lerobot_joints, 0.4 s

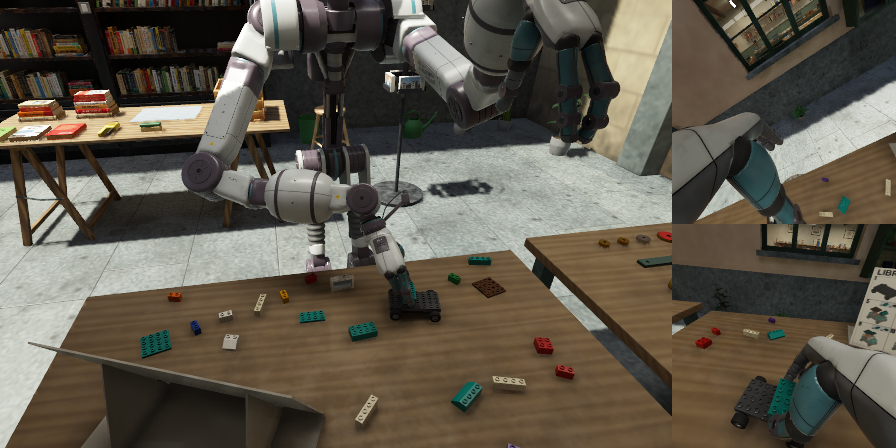R joints 38 32 -64 106 6 -65 98, 616 9 64, 15 41 -90, 94 -33 0, 37, tips 22 19 153, 21 96 155, 8 56 79. L joints 77 3 -23 75 15 -104 22, 860 44 571, 0 0 -100, -100 0 0, 119, tips 21 14 152, 30 -130 154, 6 -130 154. Torso joints 569. Base. Camera 1310 -372 723, -83 23 -52, 27 96 -1
{"right_j1.pos": 38.2, "right_j2.pos": 32.2, "right_j3.pos": -64.1, "right_j4.pos": 106.2, "right_j5.pos": 5.5, "right_j6.pos": -65.3, "right_j7.pos": 97.5, "right_grip.pos": 31, "right_thumb_x.pos": 21.8, "right_thumb_y.pos": 19.2, "right_thumb_z.pos": 153.2, "right_index_x.pos": 21.5, "right_index_y.pos": 96.2, "right_index_z.pos": 154.6, "right_middle_x.pos": 8.5, "right_middle_y.pos": 56.0, "right_middle_z.pos": 79.0, "left_j1.pos": 76.6, "left_j2.pos": 2.6, "left_j3.pos": -22.7, "left_j4.pos": 74.7, "left_j5.pos": 14.8, "left_j6.pos": -104.5, "left_j7.pos": 21.9, "left_grip.pos": 100, "left_thumb_x.pos": 21.4, "left_thumb_y.pos": 13.5, "left_thumb_z.pos": 151.9, "left_index_x.pos": 29.9, "left_index_y.pos": -129.6, "left_index_z.pos": 153.6, "left_middle_x.pos": 5.8, "left_middle_y.pos": -130.1, "left_middle_z.pos": 154.5, "t1.pos": 568.6, "forward.pos": 0.0, "left.pos": 0.0, "turn_left.pos": 0.0}

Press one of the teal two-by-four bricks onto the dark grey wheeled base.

{"right_j1.pos": 37.8, "right_j2.pos": 32.1, "right_j3.pos": -64.1, "right_j4.pos": 105.9, "right_j5.pos": 5.1, "right_j6.pos": -64.8, "right_j7.pos": 97.7, "right_grip.pos": 18, "right_thumb_x.pos": 25.0, "right_thumb_y.pos": 54.2, "right_thumb_z.pos": 145.2, "right_index_x.pos": 26.3, "right_index_y.pos": 62.3, "right_index_z.pos": 146.7, "right_middle_x.pos": 8.5, "right_middle_y.pos": 55.3, "right_middle_z.pos": 79.6, "left_j1.pos": 76.6, "left_j2.pos": 2.6, "left_j3.pos": -22.7, "left_j4.pos": 74.6, "left_j5.pos": 14.8, "left_j6.pos": -104.4, "left_j7.pos": 21.9, "left_grip.pos": 100, "left_thumb_x.pos": 21.4, "left_thumb_y.pos": 13.5, "left_thumb_z.pos": 151.9, "left_index_x.pos": 29.9, "left_index_y.pos": -129.6, "left_index_z.pos": 153.6, "left_middle_x.pos": 5.8, "left_middle_y.pos": -130.1, "left_middle_z.pos": 154.5, "t1.pos": 568.7, "forward.pos": 0.0, "left.pos": 0.1, "turn_left.pos": 0.0}
